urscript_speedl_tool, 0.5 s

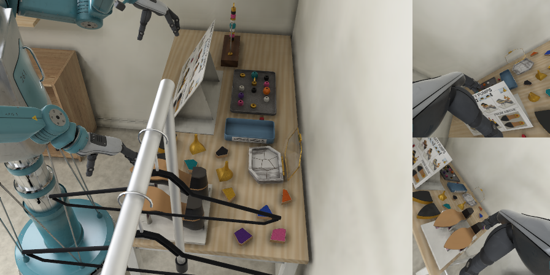R -240 762 629, 0 100 0, 97 0 25, 96, tips 15 -12 123, 21 106 124, 4 106 125. L -152 650 1090, 0 100 0, -97 0 -25, 96, tips 15 12 123, 21 -106 124, 4 -106 125. Base. Camera 1064, 0 72 70, 100 0 0

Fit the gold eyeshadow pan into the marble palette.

speedl(in_tool([0.000, 0.000, 0.000, 0.00, 0.00, 0.00]), a=5) # right
rq_move(0) # right
set_thumb([0.000, 0.000, 0.000]) # right
set_index([0.000, 0.000, 0.000]) # right
set_middle([0.000, 0.000, 0.000]) # right
speedl(in_tool([0.000, 0.000, 0.000, 0.00, 0.00, 0.00]), a=5) # left
rq_move(0) # left
set_thumb([0.000, 0.000, 0.000]) # left
set_index([0.000, 0.000, 0.000]) # left
set_middle([0.000, 0.000, 0.000]) # left
set_base([0.178, 0.096, 0.053])
